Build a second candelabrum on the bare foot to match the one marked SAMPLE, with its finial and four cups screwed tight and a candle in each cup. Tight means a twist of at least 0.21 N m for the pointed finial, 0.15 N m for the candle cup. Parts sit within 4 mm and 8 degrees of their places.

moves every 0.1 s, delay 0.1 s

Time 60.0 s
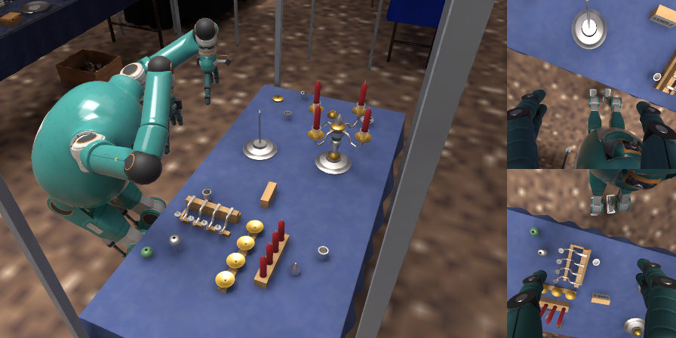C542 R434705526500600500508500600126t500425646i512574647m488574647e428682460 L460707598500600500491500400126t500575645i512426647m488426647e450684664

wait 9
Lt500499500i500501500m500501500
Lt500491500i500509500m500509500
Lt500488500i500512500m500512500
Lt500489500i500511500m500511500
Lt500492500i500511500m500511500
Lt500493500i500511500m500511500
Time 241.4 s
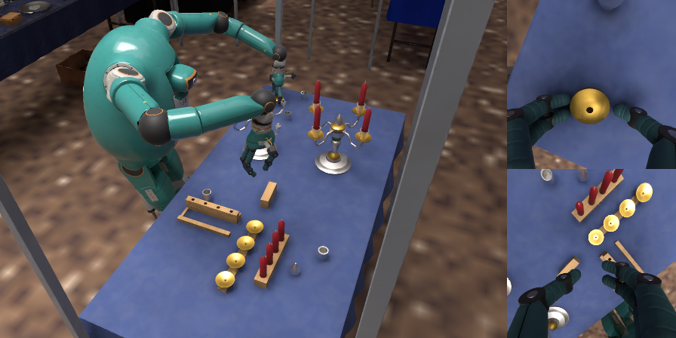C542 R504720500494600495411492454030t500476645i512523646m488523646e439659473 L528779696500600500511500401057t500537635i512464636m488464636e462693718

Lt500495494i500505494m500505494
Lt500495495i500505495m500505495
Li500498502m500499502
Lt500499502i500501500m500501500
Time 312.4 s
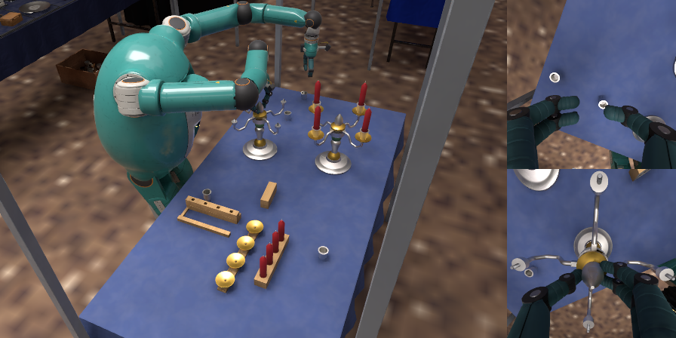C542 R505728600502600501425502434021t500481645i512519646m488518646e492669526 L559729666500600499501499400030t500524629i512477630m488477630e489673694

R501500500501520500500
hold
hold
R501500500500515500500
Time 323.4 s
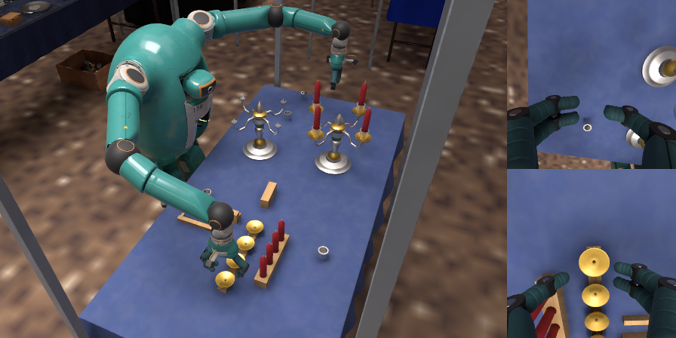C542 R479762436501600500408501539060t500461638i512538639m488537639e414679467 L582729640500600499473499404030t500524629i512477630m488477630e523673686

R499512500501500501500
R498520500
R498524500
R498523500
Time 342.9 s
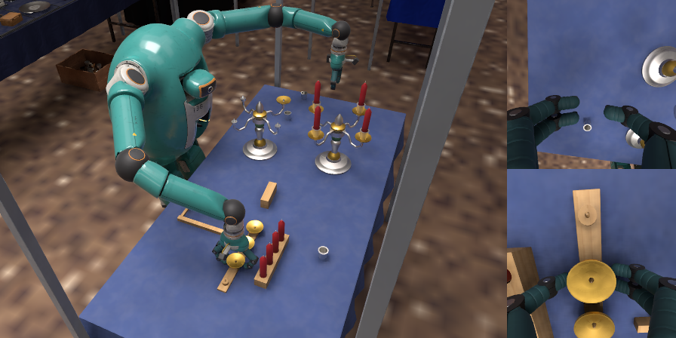C542 R485778454500600500408500540046t500467633i512531633m488531633e419687469 L583729640500600499473499404030t500524629i512477630m488477630e523673686

Rt500501500i500498498m500497498
Rt500492506i500498499
Rt500496504i500496499m500496499
Rt500503500i500493498m500493498
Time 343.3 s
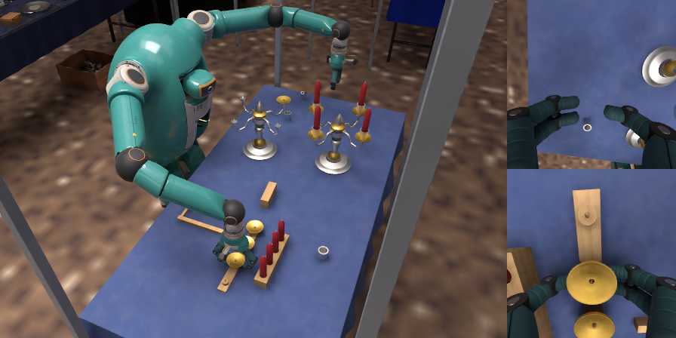C542 R485778454500600500408500540041t500468633i512526630m488525630e419687469 L582729640500600499473499404030t500524629i512477630m488477630e523673686

Rt500508497i500492498m500492498
R500499500t500507495
R500497500t500508494
R501493500t500504496i500501500m500501500
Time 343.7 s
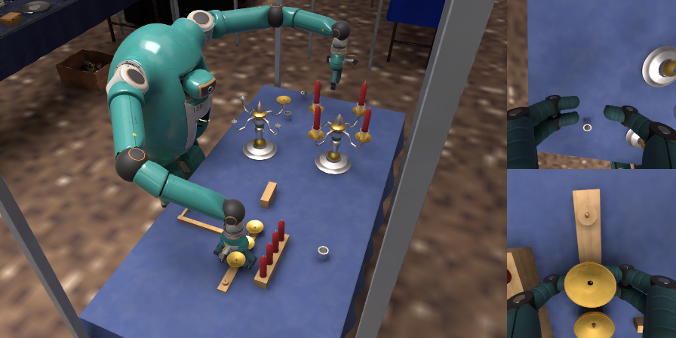C542 R485778454500600500408500540027t500474630i512518629m488518629e419687469 L582729640500600499473499404030t500524629i512477630m488477630e523673686

R501490500t500501499m500502501
R500487500t500498501i500503501m500503501
R500485500i500503501m500503501
R500484500t500498501
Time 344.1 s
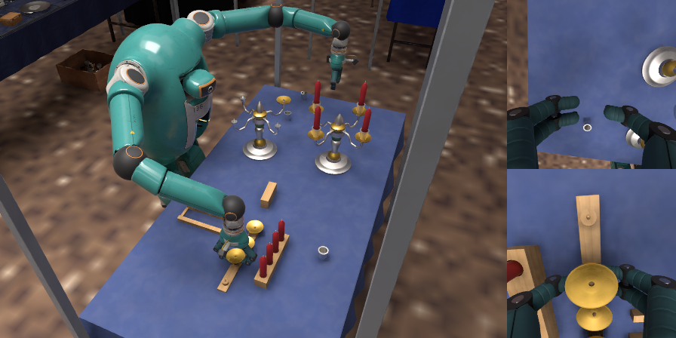C542 R485773454500600500408500540027t500476629i512520629m488520629e418685468 L583729640500600499473499404030t500524629i512477630m488477630e523673686

R500486500i500502501m500502501
R500489500t500498500
R500493500
R501496500501500500500i500501500m500501500
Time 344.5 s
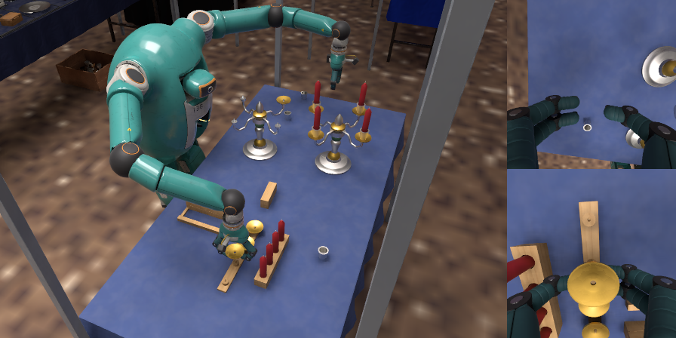C542 R485767454500600500408500540031t500474629i512522630m488522630e417682467 L583729640500600499473499404030t500524629i512477630m488477630e523673686

R501497500
hold
hold
hold
R500498506500498500500t500501499i500491499m500491499
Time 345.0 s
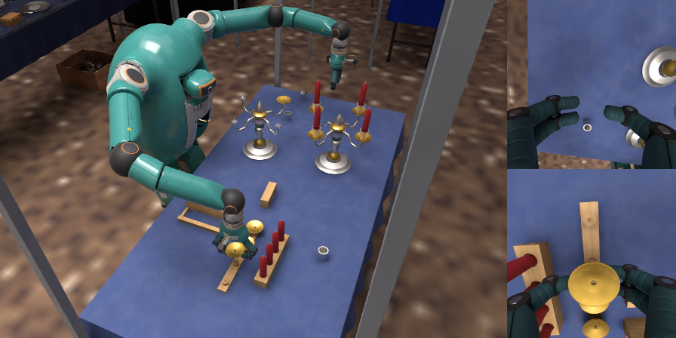C542 R485766454500600501408500540033t500473629i512523631m488523630e417681467 L582729640500600499473499404030t500524629i512477630m488477630e523673686

R500494513500496500500t500504498i500489498m500489498
R502487525499494500500t500507497i500488497m500488497
R503482536499492500500
R501479544500489500500t500506499i500494499m500494499
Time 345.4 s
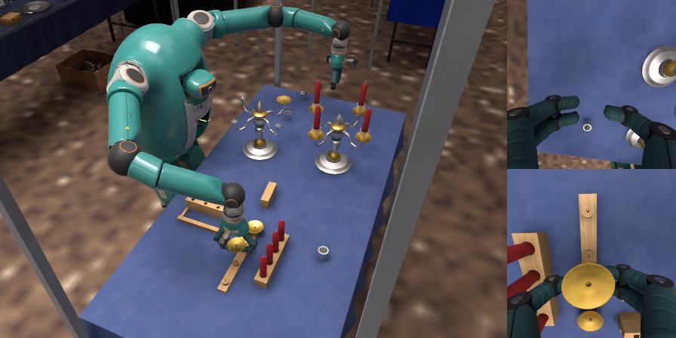C542 R486764460500600500406500535021t500476628i512514629m488514629e415680467 L582729640500600499473499404030t500524629i512477630m488477630e523673686

R500477548500488499500i500495499
R501476550500488499500t500504500i500495500m500496500
R503475550500488500500t500505499i500495499m500495499e508489501
R504476549500488500500t500505499i500495499m500495499e513490502
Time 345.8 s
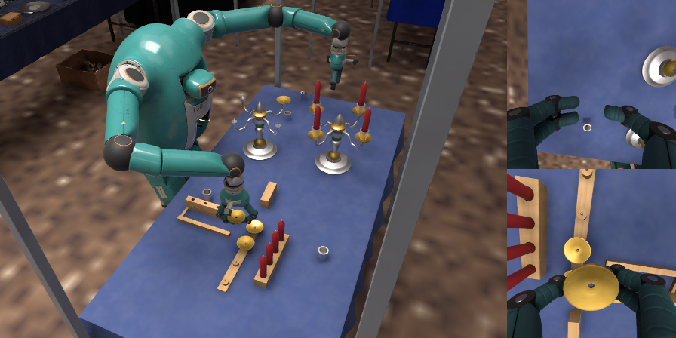C542 R486754480502600499402502518010t500482627i512508628m488509628e414675467 L582729640500600499473499404030t500524629i512477630m488477630e523673686

R504477549500488500500t500505499i500495499m500495499
R503477549500488500500t500505499i500496500m500496500
R504477550500488500500i500496500m500496500
R505477549500489500500t500504499i500496500m500496500
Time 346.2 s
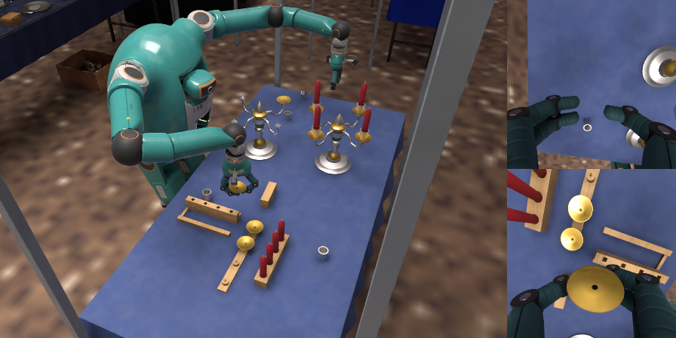C542 R487744501503600499400503500000t500487626i512503627m488503627e421672468 L583729640500600499473499404030t500524629i512477630m488477630e523673686

R504478550500490500500t500504500i500496500m500496500
R503479550501493500500t500504500
R502480551501495500500t500504499e535494515
R501481551500496501500t500504499
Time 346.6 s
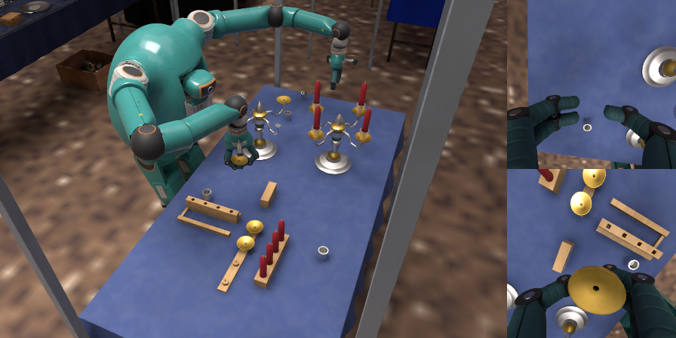C542 R489734523503600499401503486000t500490627i512500628m488500628e433671472 L583729640500600499473500404030t500524629i512477630m488477630e523673686

R500482551500496501500i500498499
R501483551501497501500t500504499i500495499m500495499
R501484552501497501500i500495498
R501485552501497500500t500504498i500495498
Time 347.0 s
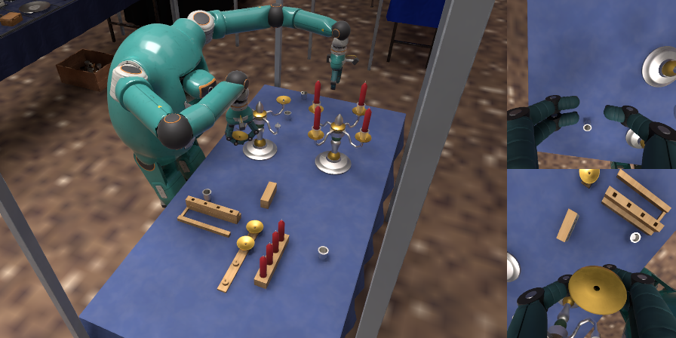C542 R489726546502600499402502480000t500491627i512500629m488500629e450668481 L583729640500600499473499404030t500524629i512477630m488477630e523673686

R501485552501497500500t500505498i500495498m500495498
R501484552500497501500t500505497
R500482552500497501500
R500481552501497500500
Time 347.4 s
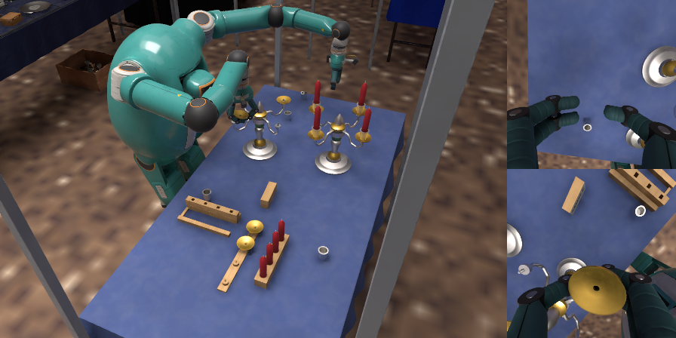C542 R489720568502600499403501476000t500491628i512498629m488498629e466665497 L582729640500600499473500404030t500524629i512477630m488477630e523673686

R500482552501497500500
R500485552501497500500
R500489552501496500500
R499498551500494500500
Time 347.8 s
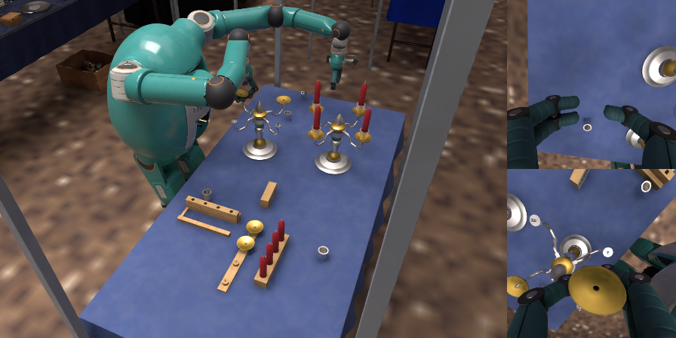C542 R489712591501600500404501471000t500491628i512498629m488498629e477660518 L582729640500600499473500404030t500524629i512477630m488477630e523673686

R498509549500493500500
R496519546501492500500
R495523542501491500500
R494522536500491500500
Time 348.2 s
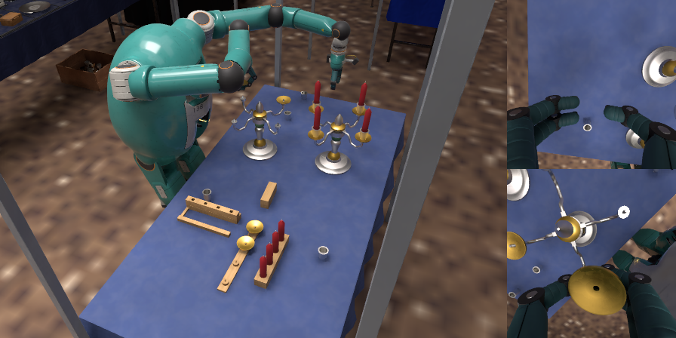C542 R488715613501600500408500462000t500491628i512498629m488498629e482660538 L582729640500600499473500404030t500524629i512477630m488477630e523673686

R495519530500492500500
R496515524501494500500
R498512518501496500500
R498508512500497500500
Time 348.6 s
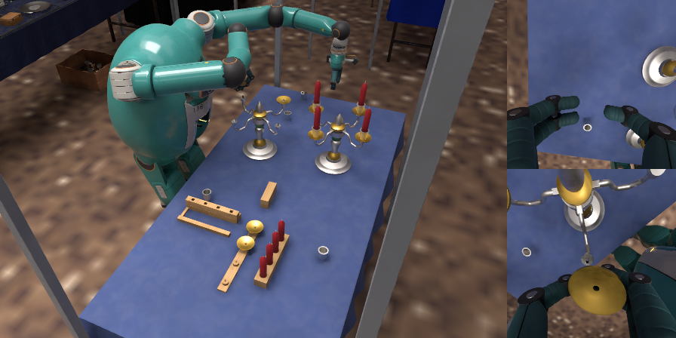C542 R486724626500600500413500451000t500491628i512498629m488498629e483665552 L582729640500600499473499404030t500524629i512477630m488477630e523673686

R499505508500498499500
R500503504
R500501502
hold
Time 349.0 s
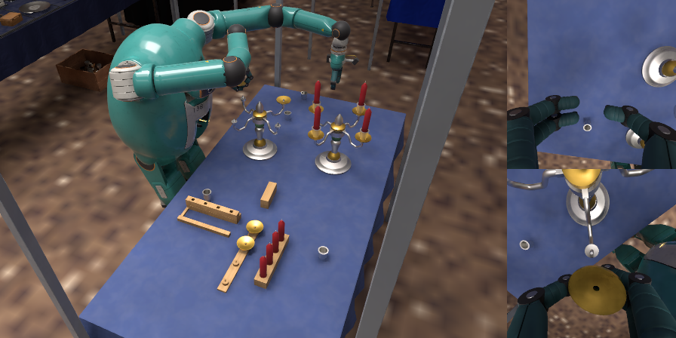C542 R485726630501600500414501448000t500491628i512498629m488498629e483666556 L582729640500600499473499404030t500524629i512477630m488477630e523673686

hold
Ri500496497
hold
R500500500500499500500
R500501501502497499500
R501502502504494497500
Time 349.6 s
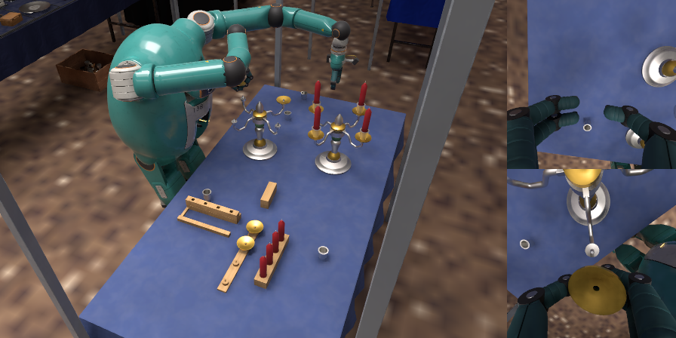C542 R485726631501600500415501447000t500491628i512498629m488498629e483666556 L582729640500600499473499404030t500524629i512477630m488477630e523673686

R502503502506492495500
R502503503508490494500
R502503503508490494500
R502503502507491494500
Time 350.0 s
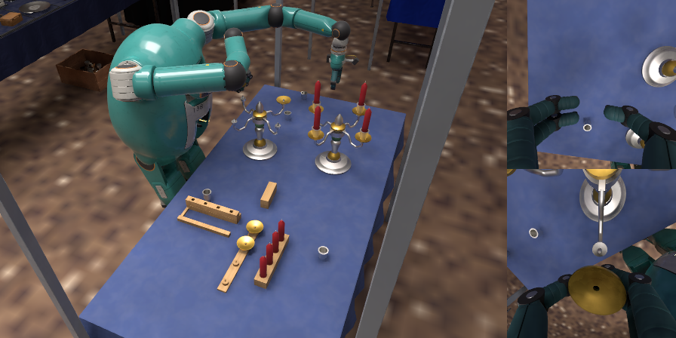C542 R486728632508599511423513438000t500491628i512498629m488498629e483667552 L582729640500600499473499404030t500524629i512477630m488477630e523673686

R501503502506492495500
R501502501505494496500
R501501501503496498500
R501501500502498499500
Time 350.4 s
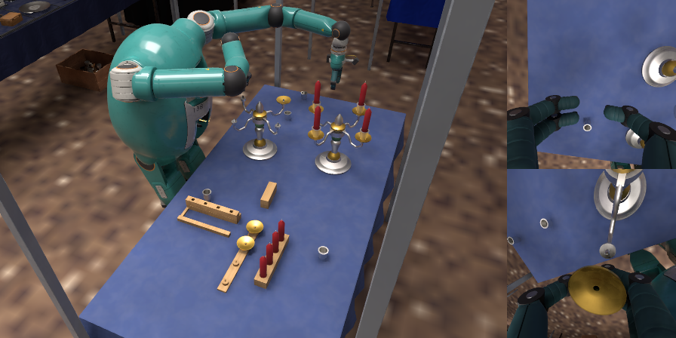C542 R487729633513597520431523431000t500491628i512498629m488498629e483669547 L582729640500600499473499404030t500524629i512477630m488477630e523673686

hold
R500500500501499500500
hold
hold
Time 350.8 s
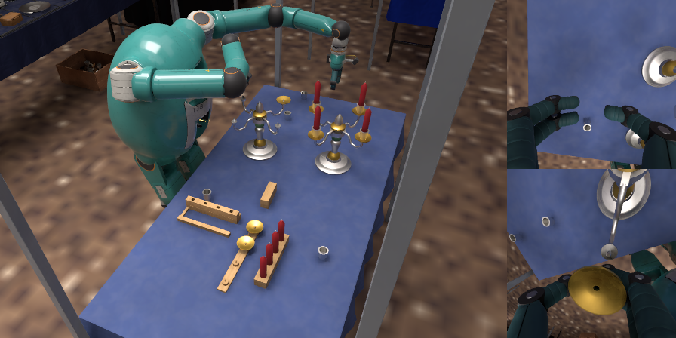C542 R487729633513597522433525430000t500491628i512498629m488498629e483670546 L582729640500600499473499404030t500524629i512477630m488477630e523673686

R502502495
R504505489
R506509485
R507510484
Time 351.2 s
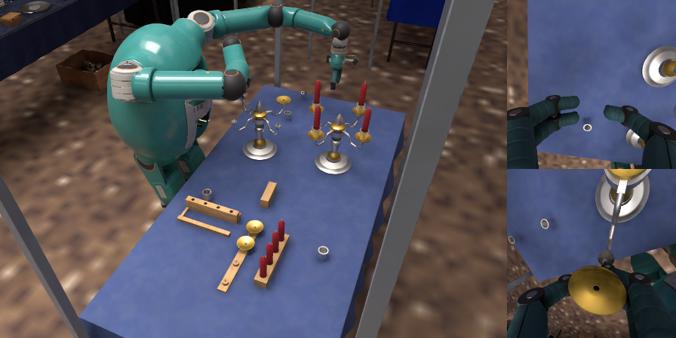C542 R488731630513597522433525430000t500491628i512497629m488498629e483671543 L582729640500600499473499404030t500524629i512477630m488477630e523673686

R508511486t500506497i500499499
R509511487i500499500
R510511488t500506498i500500501
hold
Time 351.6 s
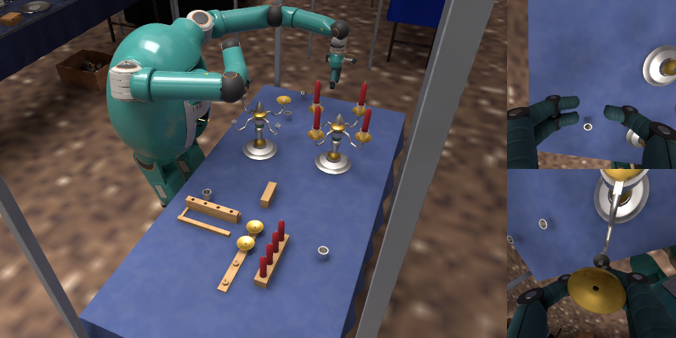C542 R487731629513596523433526430000t500491627i512493626m488498629e483672541 L582729641500600499473499404030t500524629i512477630m488477630e523673686

R510511488
hold
hold
R508508491500501500500
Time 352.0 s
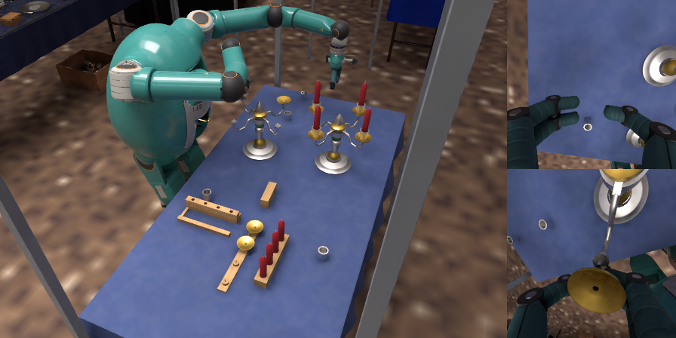C542 R487732629513597523433525430000t500491627i512493626m488498629e483672541 L582729641500600499473499404030t500524629i512477630m488477630e523673686

R505505495
R503502498
R501500501
R500500502
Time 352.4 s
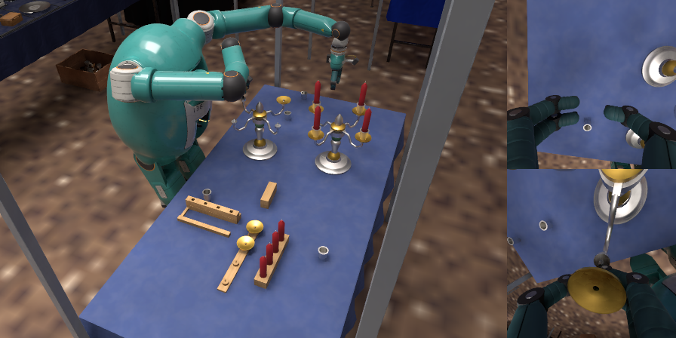C542 R487731630514597522432525431000t500491628i512495627m488498629e483671542 L582729640500600499473499404030t500524629i512477630m488477630e523673686

R500499502t500504498i500503500m500500498
R500497504t500505497i500498499m500496497
R499495506t500503499i500503500m500502499
R498493507t500503499m500501499
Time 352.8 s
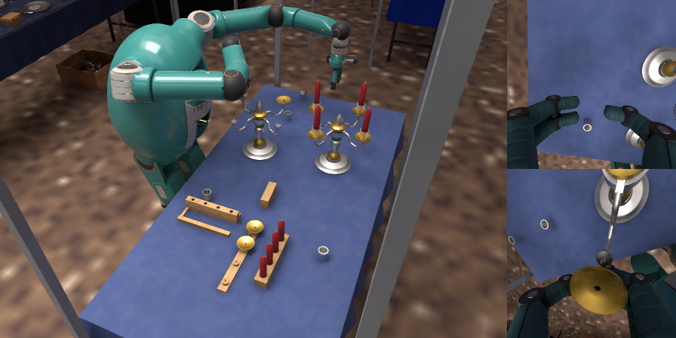C542 R487730631513597522432525431000t500492628i512498629m488499629e483671543 L583728640500600499473499404030t500524629i512477630m488477630e523673686

R499493506
R500492504t500504498i500499499m500498498
R500491502t500504497i500498498m500497498
R499493500
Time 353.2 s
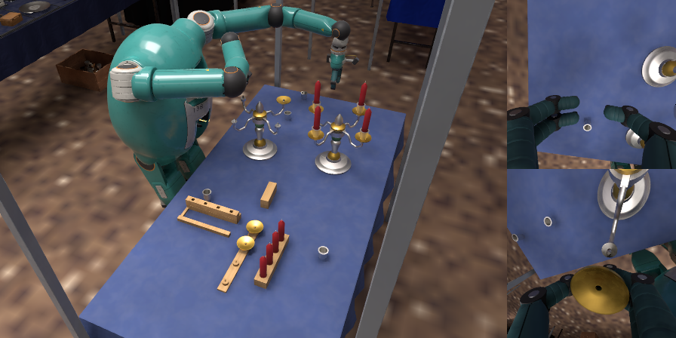C542 R487727633513597522432525431000t500493628i512500629m488501629e483669545 L583728640500600499473499404030t500524629i512477630m488477630e523673686

R499496500i500494498m500493497
R500497500m500493498
hold
hold
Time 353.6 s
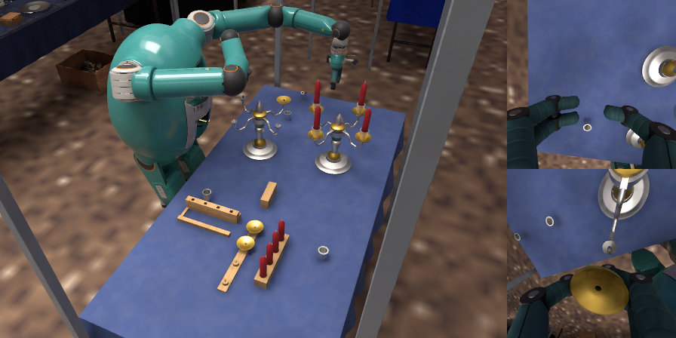C542 R487725633513597522432525431000t500493628i512498629m488499629e483668546 L582729640500600499473499404030t500524629i512477630m488477630e523673686

hold
R501493491
R501485481499500501500
R503477470498500501500
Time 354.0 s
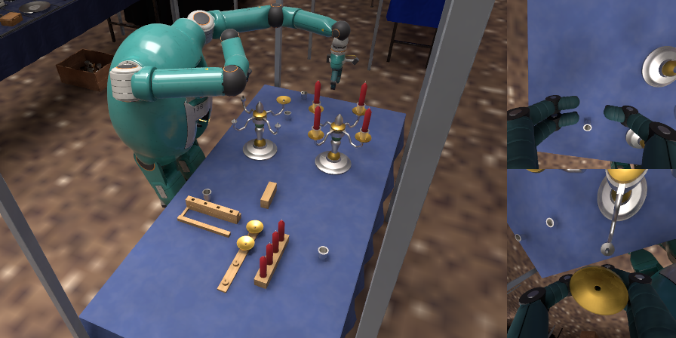C542 R487723631513597522432525431000t500493628i512498629m488498630e483668544 L583729640500600499473499404030t500524629i512477630m488477630e523673686

R503472462497500501500
R504472457497500502500
R505475455497500502500
R505483451497500502500
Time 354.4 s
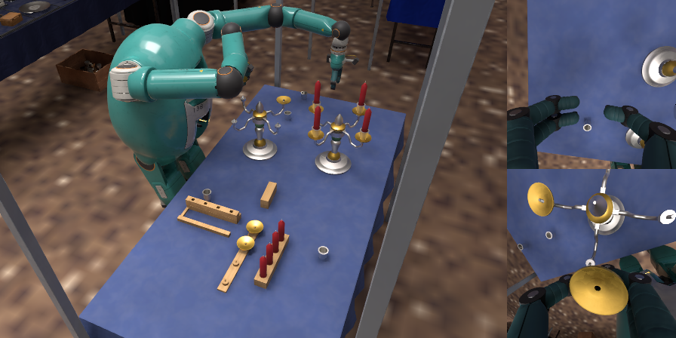C542 R489711614511598519432521430000t500493628i512498629m488498630e481661531 L582729640500600499473499404030t500524629i512477630m488477630e523673686

R504491449497500502500
R504497447497500502500
R505499446497500502500
R505499446497500502500
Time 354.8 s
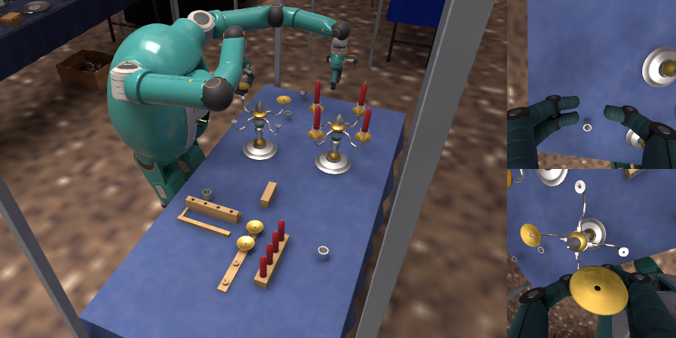C542 R491708591509598515432517429000t500493628i512498629m488498630e474660512 L583729640500600499473499404030t500524629i512477630m488477630e523673686

R505500446497500502500
R504507451497500502500
R505517456497500502500
R504531465497500502500
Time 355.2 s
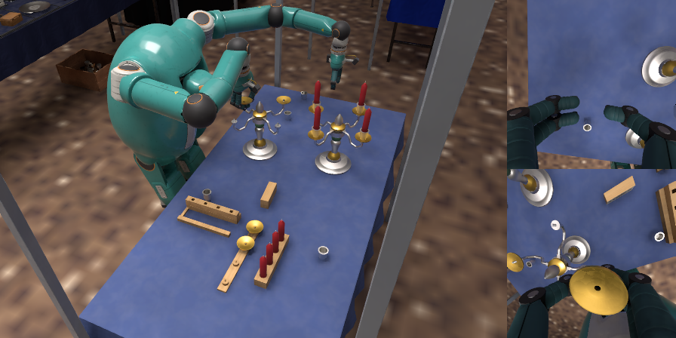C542 R493710569506599511431513429000t500493628i512498629m488498630e464662495 L582729640500600499473499404030t500524629i512477630m488477630e523673686

R503543473497500501500
R502549478496500501500
R501551480497500502500
R501551481497500501500
